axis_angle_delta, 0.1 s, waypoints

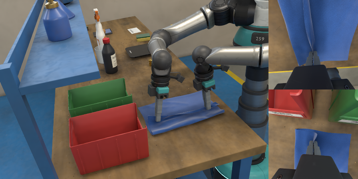R 498 -271 23, 19 -6 -98, -68 -73 -9, 2. L 345 -127 15, -11 8 -99, -68 -73 2, 2. Camera 1175 119 622, -70 -50 -51, -52 85 -12

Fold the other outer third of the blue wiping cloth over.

right position: 0.0 0.0 -0.1; rotation: 0.48 -0.83 -0.29 0.2; gripper: 0.0
left position: 0.0 -0.1 0.0; rotation: 0.88 -0.47 -0.01 0.4; gripper: 0.2
